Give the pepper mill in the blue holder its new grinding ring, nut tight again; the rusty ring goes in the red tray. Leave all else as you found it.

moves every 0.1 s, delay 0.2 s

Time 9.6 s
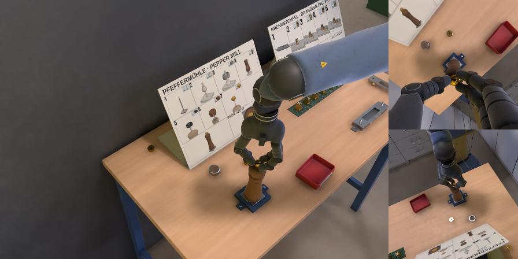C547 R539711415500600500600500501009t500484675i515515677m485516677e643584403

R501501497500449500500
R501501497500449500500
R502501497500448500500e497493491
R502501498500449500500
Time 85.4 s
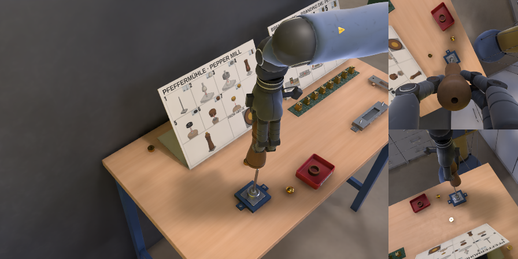C547 R539685415500600499514499401029t500472676i515524678m485524678e650586404

hold
hold
R500509498501500499500
R500521498500500498500
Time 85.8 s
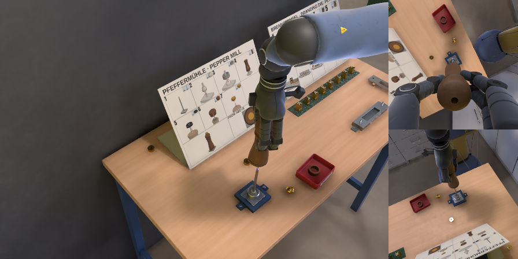C547 R540686416500600500513500401029t500472676i515524678m485524678e650586404

R500530498500500498500
R500533498e494513513
R500534497500500499500e493513513
R500532497500500499500e492514514
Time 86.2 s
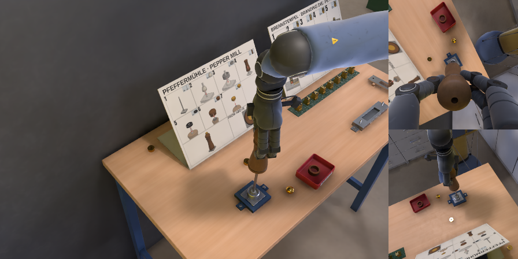C547 R540698416502600500513500401029t500472676i515524678m485524678e647590408

R500531498e493515514
R500529499
R500524499
R500517498
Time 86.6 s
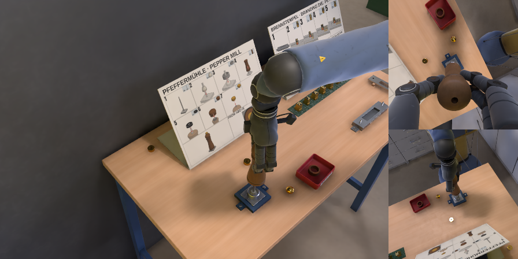C547 R540712415504600500513499401029t500472676i515524678m485524678e644595414

R500511498
R500507498
R500505498
R500504498
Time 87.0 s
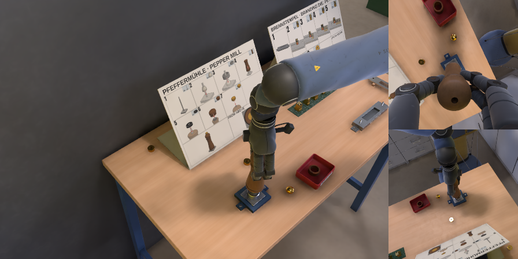C547 R540718415503600500513499401029t500472676i515524678m485524678e643599416

R500503499
R500503499
hold
hold
